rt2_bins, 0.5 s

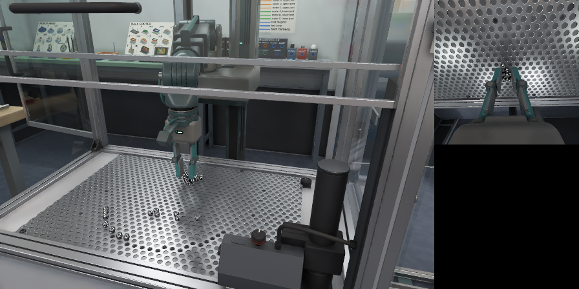R 613 157 34, 0 0 -100, -1 -100 0, 19. Camera 1221 408 382, -88 -25 -39, -27 96 0

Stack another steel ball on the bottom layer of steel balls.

0 181 123 142 128 128 184 203
